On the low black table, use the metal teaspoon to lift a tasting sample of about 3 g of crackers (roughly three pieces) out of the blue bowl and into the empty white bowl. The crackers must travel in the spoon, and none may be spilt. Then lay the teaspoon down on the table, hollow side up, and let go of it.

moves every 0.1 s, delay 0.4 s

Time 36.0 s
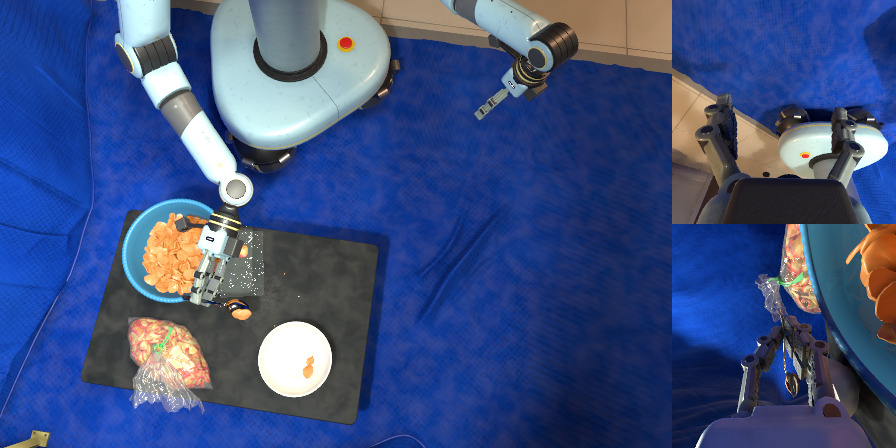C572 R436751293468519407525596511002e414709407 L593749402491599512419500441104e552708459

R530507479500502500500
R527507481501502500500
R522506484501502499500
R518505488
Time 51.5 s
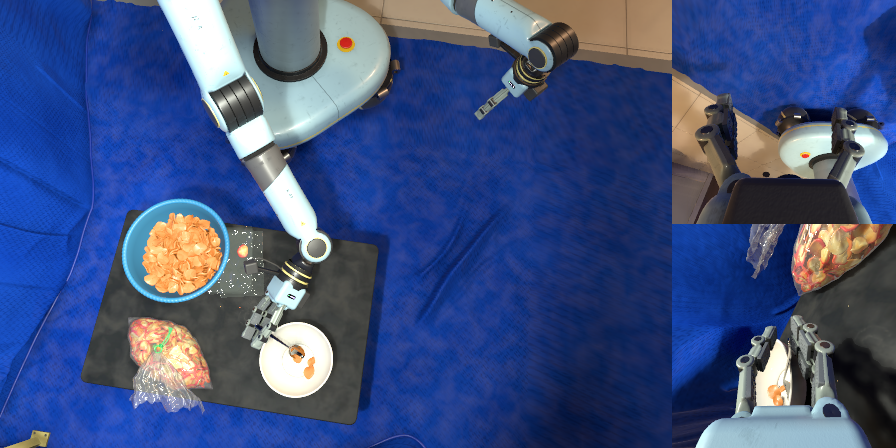C572 R462764276448528420461576552020e455704377 L593749402491599512419500441104e552708459

R506500510497506503500
R506500506498504502500
R503500503
hold
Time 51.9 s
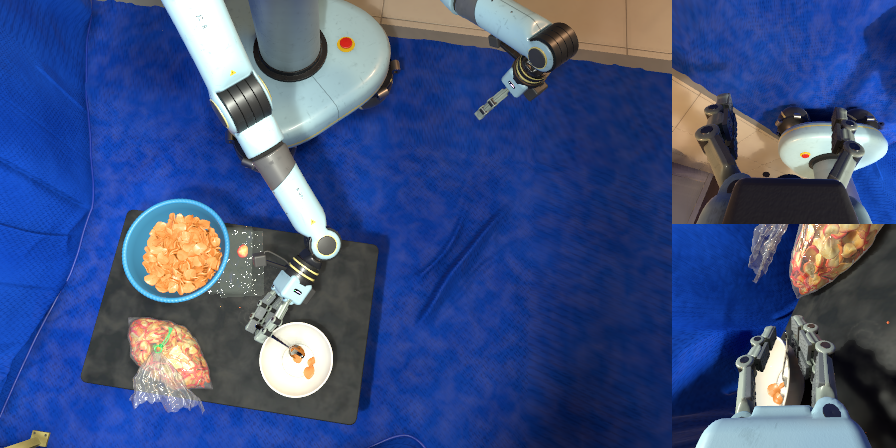C572 R463763279441523422462576552020e460703376 L593749402491599512419500441104e552708459

hold
hold
R501500500
R502500501
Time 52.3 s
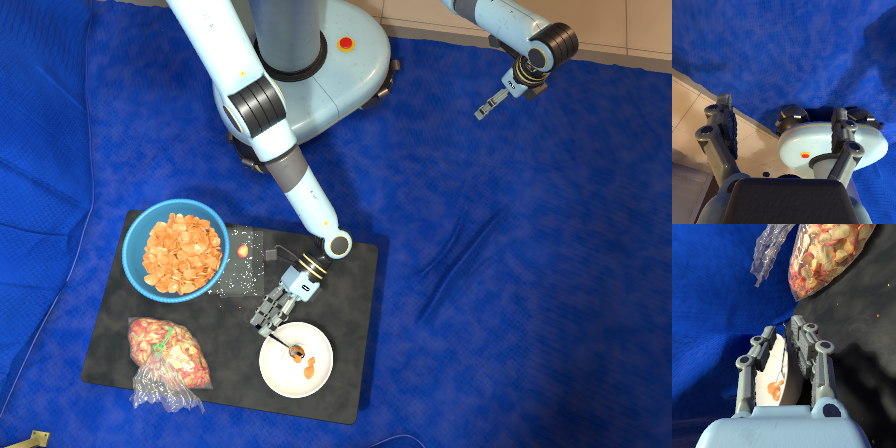C572 R465763282437520425462577552020e466698372 L593749402491599512419500441104e552708459

hold
hold
R500500500500500500480
hold
hold
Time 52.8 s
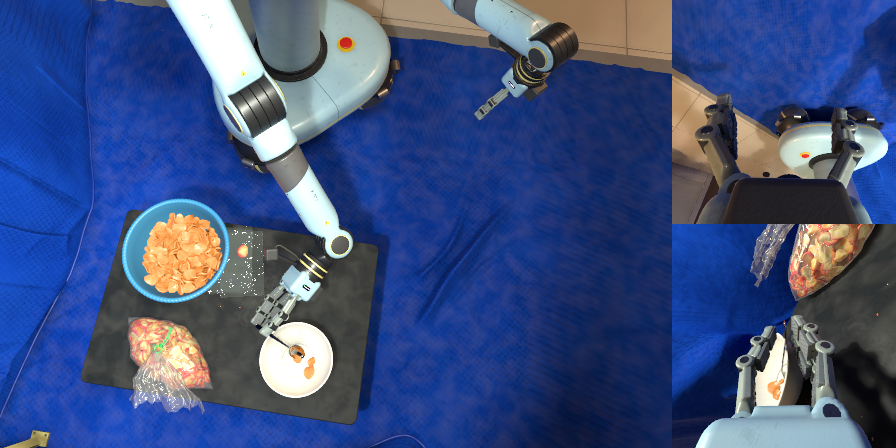C572 R466763282437520425462577552020e467698372 L593749402491599512419500441104e552708459

hold
hold
hold
hold
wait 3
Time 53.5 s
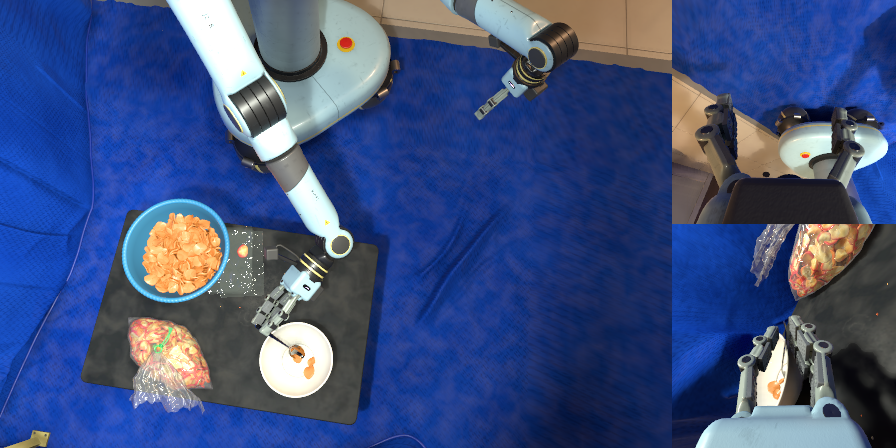C572 R466763282437520425462577552008e467698372 L593749402491599512419500441104e552708459

hold
R500498500
R500495500
R500490500
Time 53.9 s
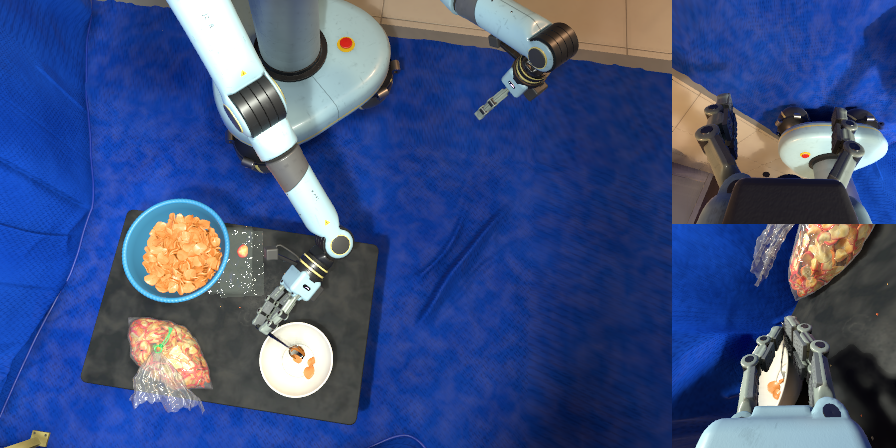C572 R466763282437520425462577552003e467698372 L593749402491599512419500441104e552708459

R500487501
R500485500
R500487500
R500492500
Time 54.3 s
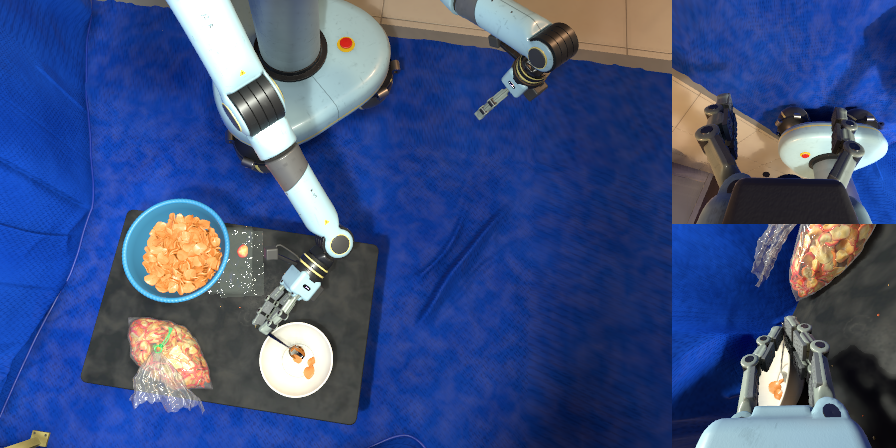C572 R466762282437520425462577552003e466700373 L593749402491599512419500441104e552708459

hold
hold
hold
R500496494506497502500
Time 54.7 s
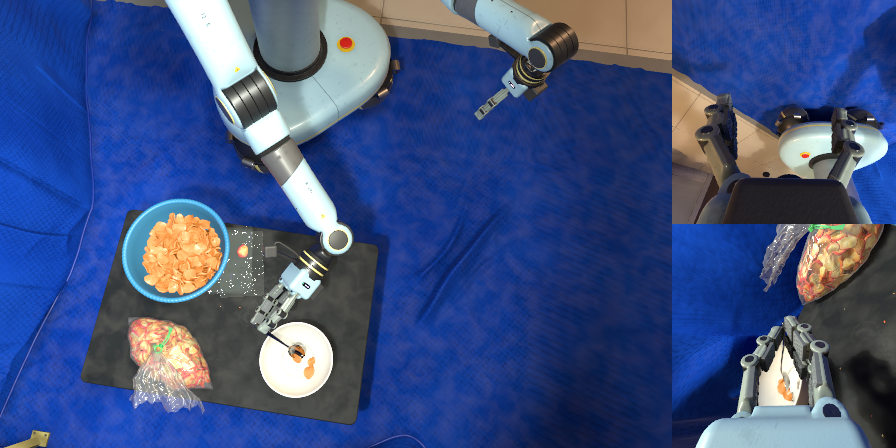C572 R466756282437520425462577552003e461703379 L593749402491599512419500441104e552708459

R500493488512493504500
R500491481517489505500
R501491479518487506500
R503492480516487506500
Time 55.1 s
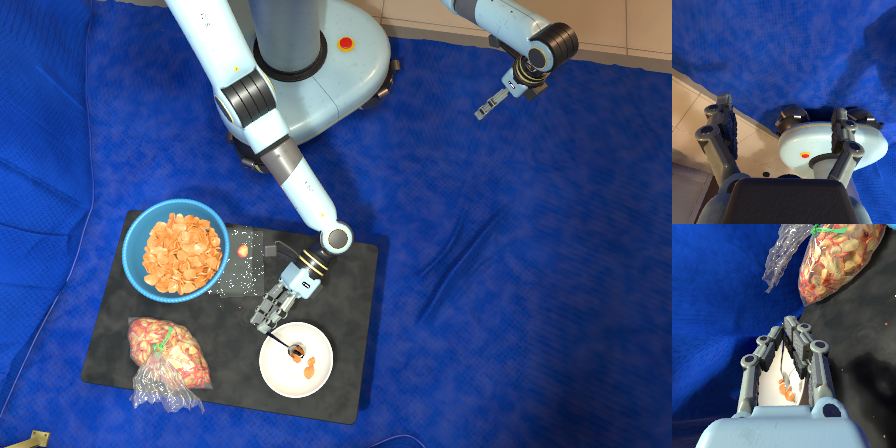C572 R466756282437520425462577552003e461704379 L593749402491599512419500441104e552708459

R503495484513489505500
R503497485512490505500
R503496485511490505500
R504498485511490505500
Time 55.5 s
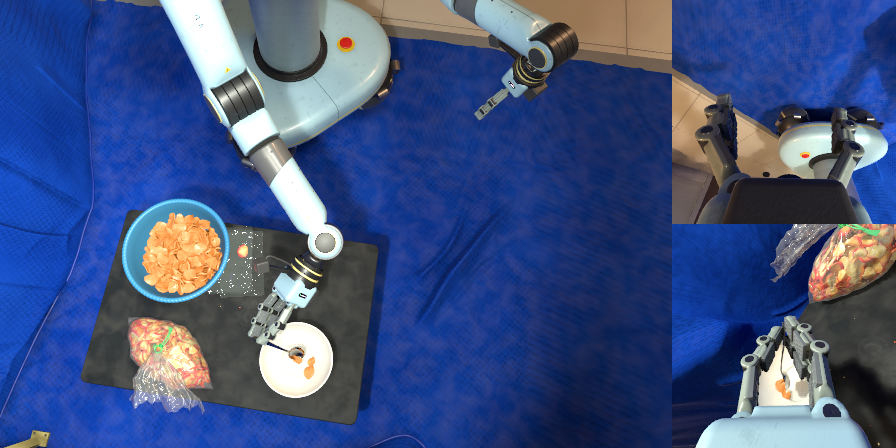C572 R466752275446533423450561561003e455705380 L593749402491599512419500441104e552708459

R505499485511489505500
R506500485512489505500
R506500486511489505500
R507501485511489505500
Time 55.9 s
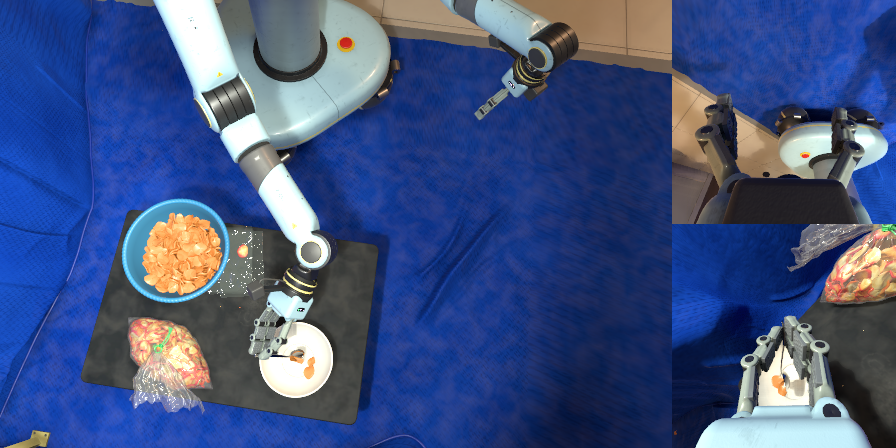C572 R467750268455543422436545562003e451705377 L593749402491599512419500441104e552708459

R507502486511488505500
R508503487510488505500
R509504487510488505500
R513506484513484507500
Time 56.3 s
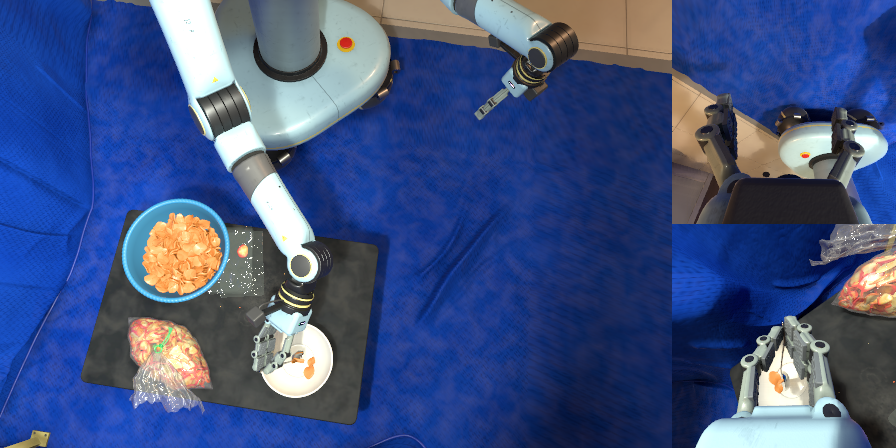C572 R470750261463553424423529557003e450702371 L593749402491599512419500441104e552708459

R516508482516480509500
R516510483515480509500
R516510487513482507500
R513508491510485505500
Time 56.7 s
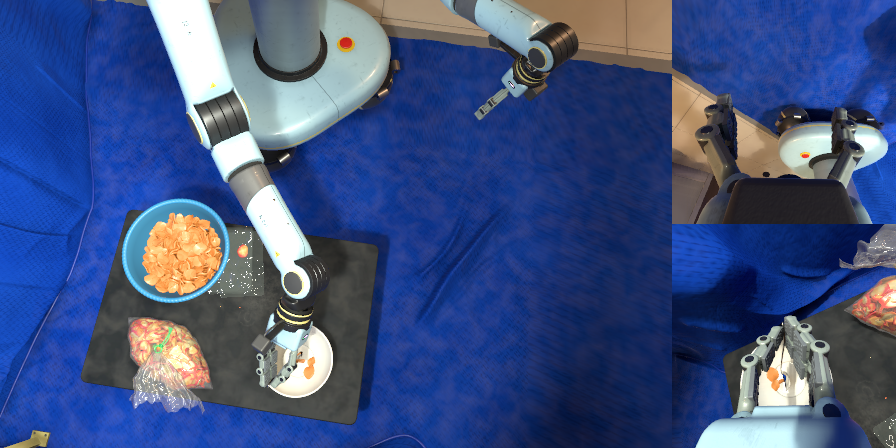C572 R473752255472562427413515546003e451699365 L593749402491599512419500441104e552708459

R509506494507489504500
R505503498
R502501500
hold
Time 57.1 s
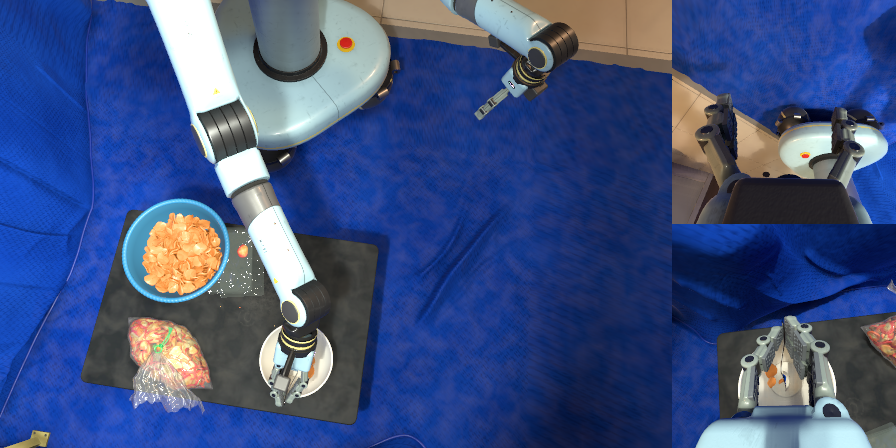C572 R480756248482574435402496521003e457689354 L593749402491599512419500441104e552708459

hold
hold
hold
R500503500
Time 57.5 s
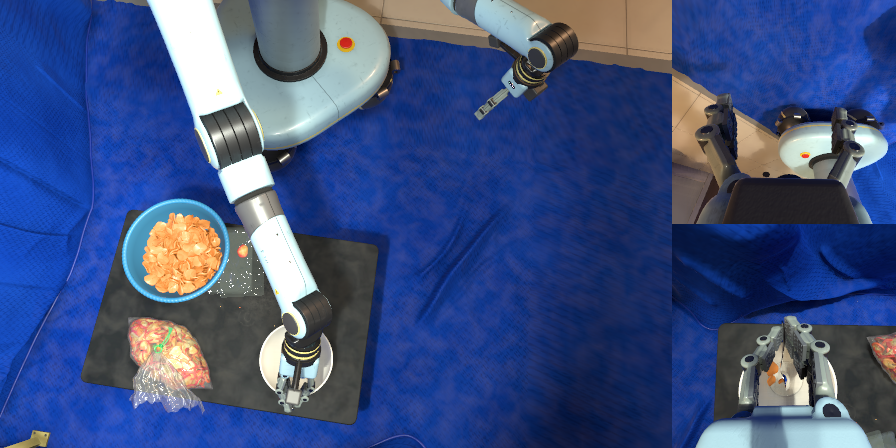C572 R482757247486577438401491511003e460684350 L593749402491599512419500441104e552708459

R500505500
R500505500
R499504500
R498503501
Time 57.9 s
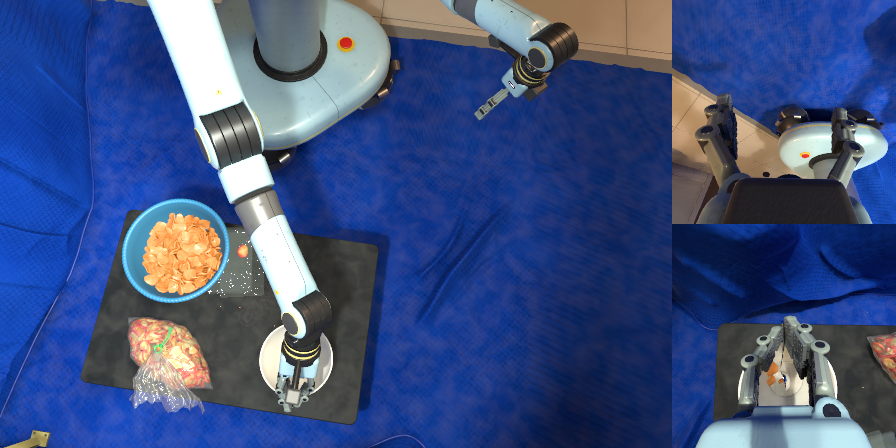C572 R482757247486577438401491511003e460684350 L593749402491599512419500441104e552708459

R496502501
R495501501
R495501501500499501500
R495500501
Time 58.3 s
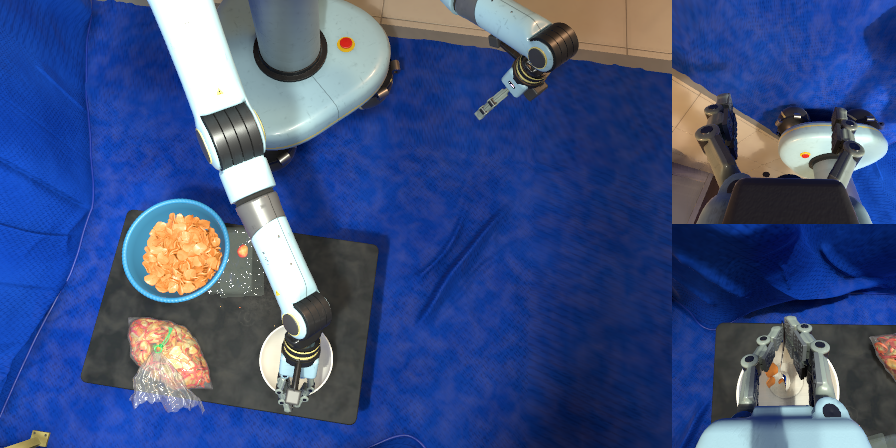C572 R482759247486577438401491512003e461683348 L593749402491599512419500441104e552708459

R494500501
R494500501500499500500
R494500501500499501500
R494499501
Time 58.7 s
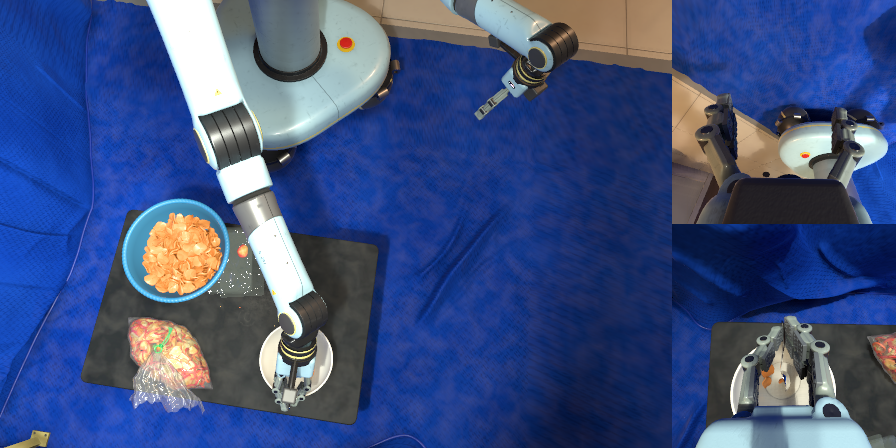C572 R480760247486577438401491511003e459684349 L593749402491599512419500441104e552708459

R495497501500500500500
R496493502499502499500
R496491503497503497500
R496487504495506495500
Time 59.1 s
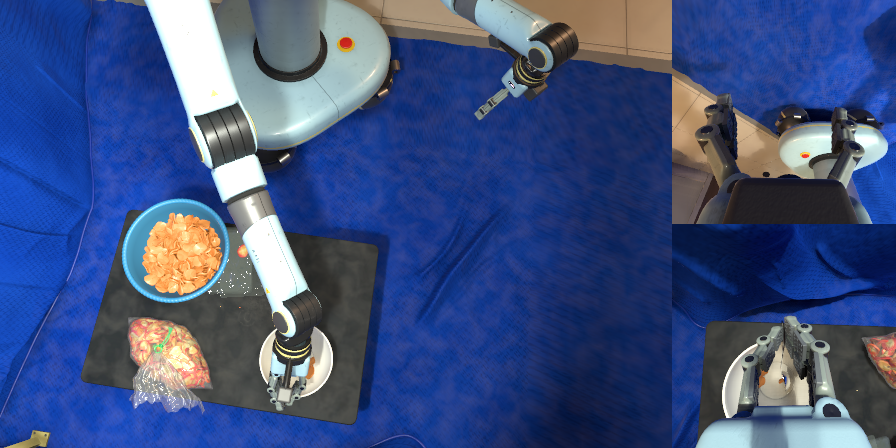C572 R478760247486577438401490510003e456686351 L593749402491599512419500441104e552708459

R495486505494507495500
R496490503496505497500
R498497501498502499500
hold
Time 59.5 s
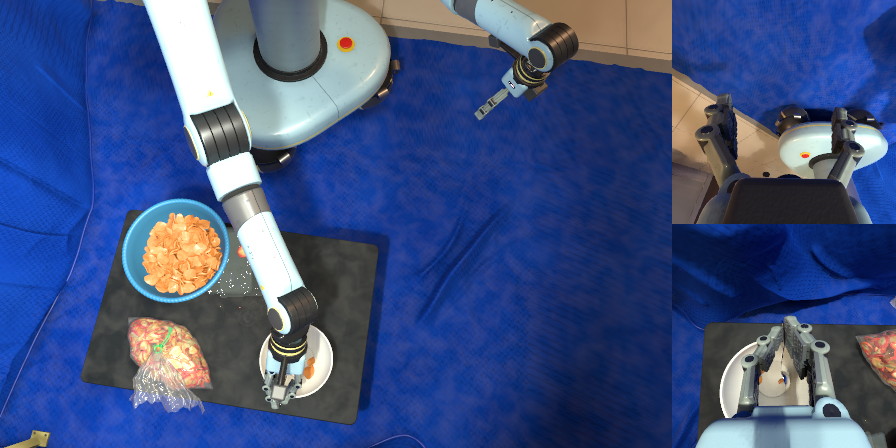C572 R476757248486576437401492512003e453690354 L593749402491599512419500441104e552708459

hold
R510496504495498502500
R520492509490496505500
R524492511488496507500
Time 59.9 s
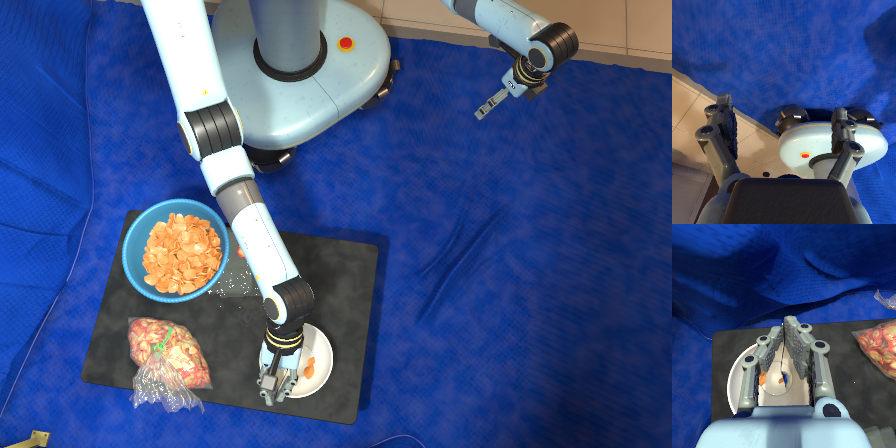C572 R475753249485573433402498519003e449694357 L593749402491599512419500441104e552708459

R523492510488496507500
R522493510488496506500
R521494510489497506500
R520496509489497506500
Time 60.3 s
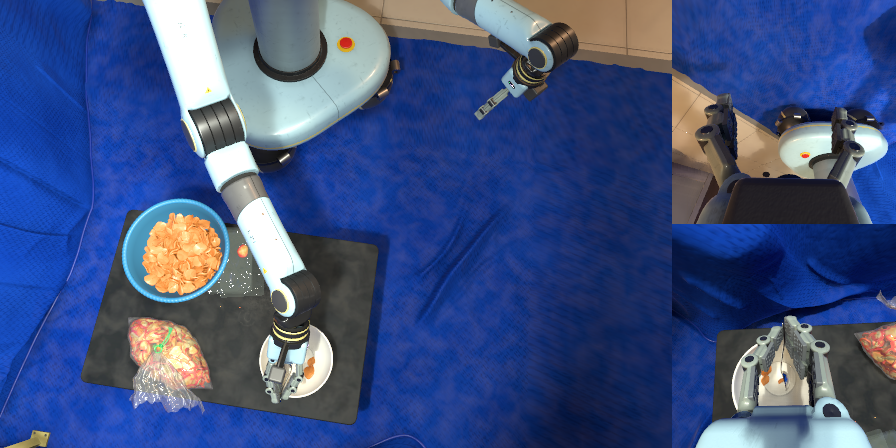C572 R479751251485568428402496517003e451696361 L593749402491599512419500441104e552708459

R519496508489497506500
R517498508489497507500
R517498508490498507500
R516499507491498506500
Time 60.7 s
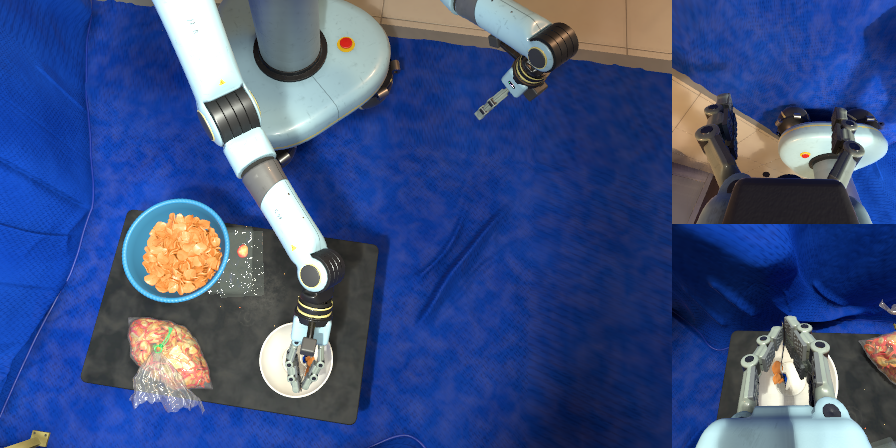C572 R488748255483553417401489513003e456700368 L593749402491599512419500441104e552708459

R513499504493499504500
R509500500496499502500
R506500496
R505500494
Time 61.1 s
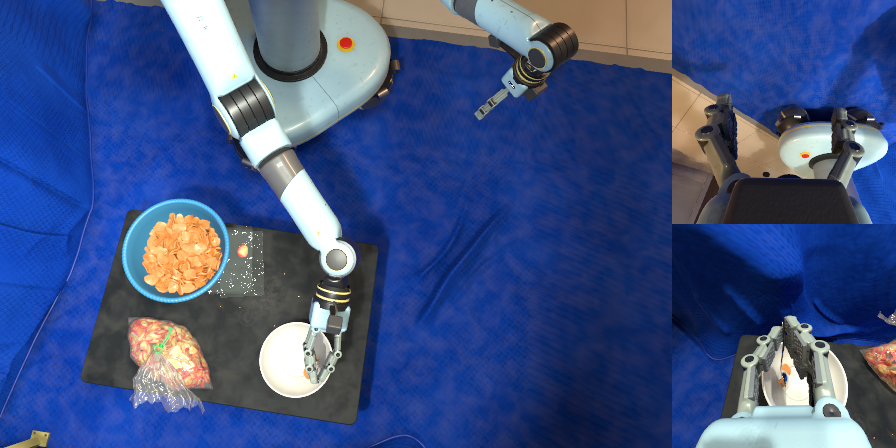C572 R495747259482538409403481512003e462700372 L593749402491599512419500441104e552708459

R504501494
R503500494
R501500495
R499499495
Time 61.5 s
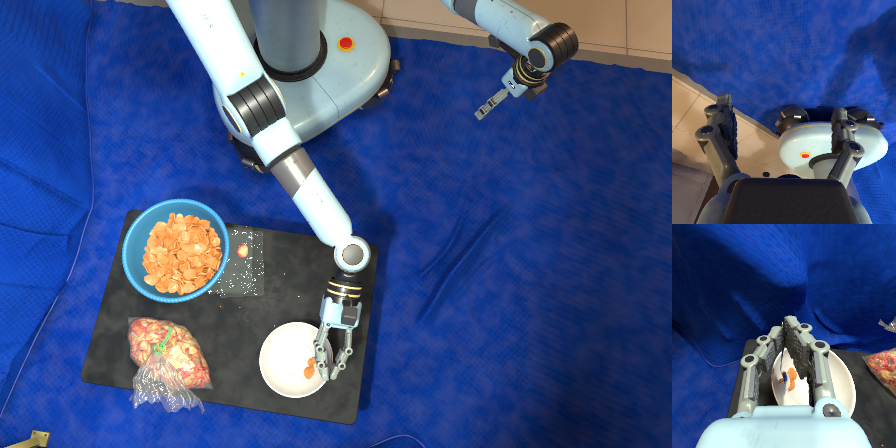C572 R499747259482531407403478512003e467698371 L593749402491599512419500441104e552708459

R498499494
R497499494
R497498495
R494498496500501499500
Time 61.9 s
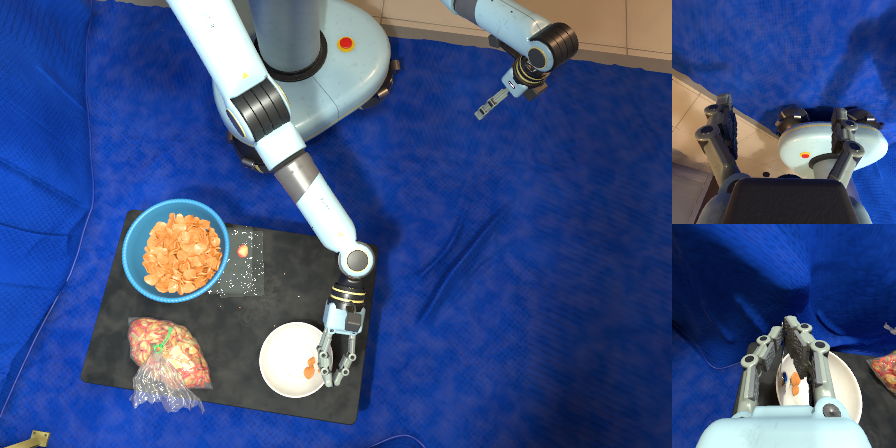C572 R501747256482531407403478512003e469695368 L593749402491599512419500441104e552708459

R491498497501501497500
R485499498501502494500
R481498500501503491500
R476499501502504488500
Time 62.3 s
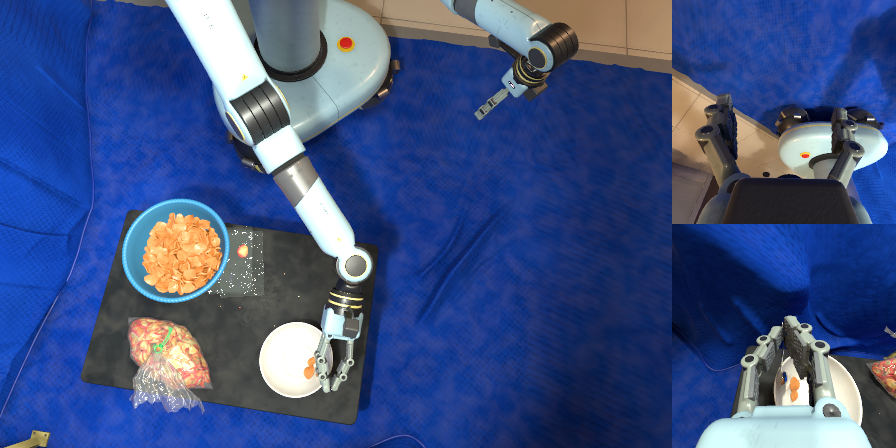C572 R500746254482531407403478512003e469694365 L593749402491599512419500441104e552708459

R475499503503504488500
R483500502502503492500
R494500501
hold
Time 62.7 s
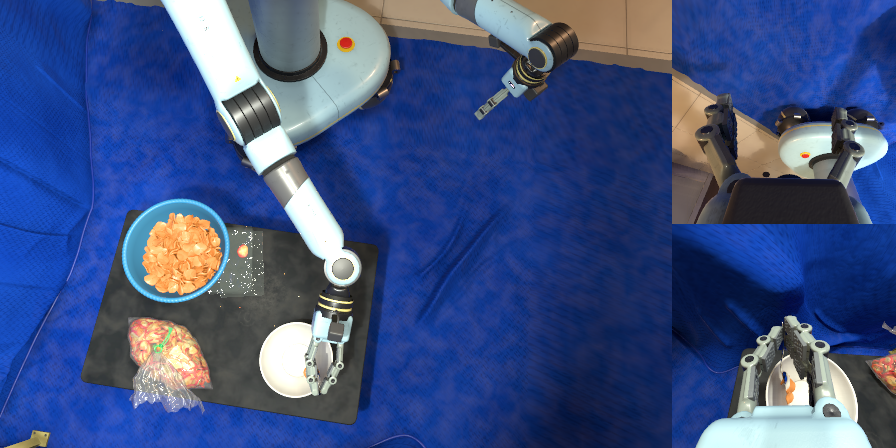C572 R494745253482534408402486514003e463697367 L593749402491599512419500441104e552708459

hold
hold
R489501503499503494500
R479501506499505487500
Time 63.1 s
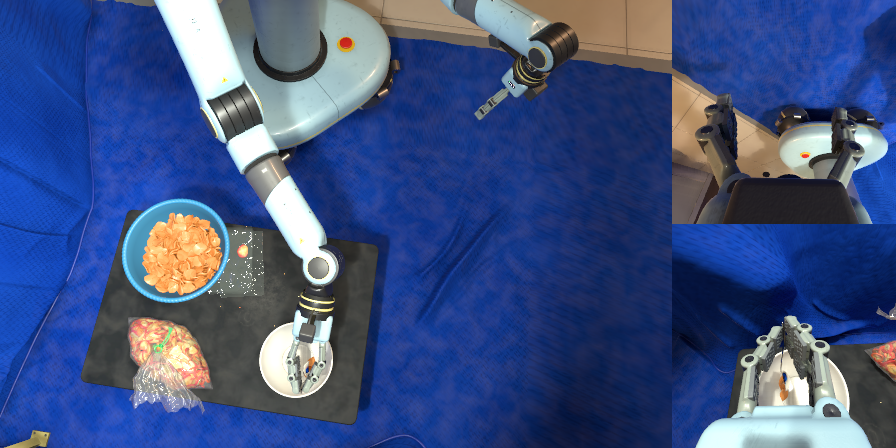C572 R487745254482539410402497518003e456700370 L593749402491599512419500441104e552708459

R473502508499506485500
R474501508499506485500
R475503508499507485500
R475503508499507485500
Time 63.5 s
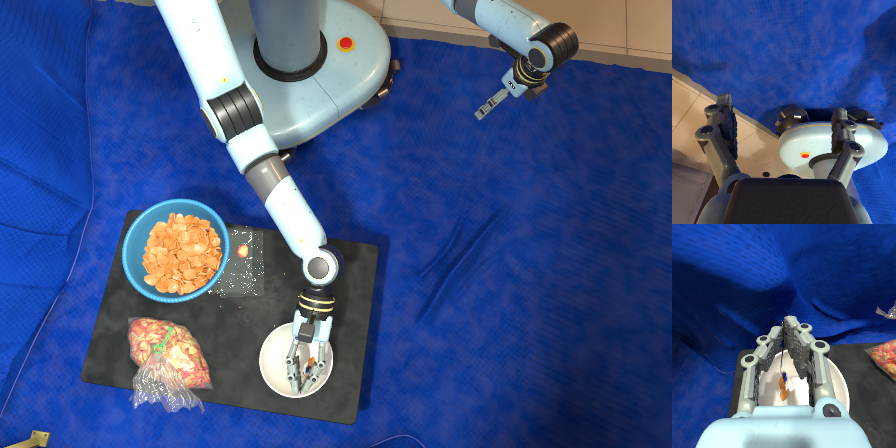C572 R486745254482539410402500520003e455701370 L593749402491599512419500441104e552708459

R475505509499507485500
R476505508499506486500
R485503505499504491500
hold
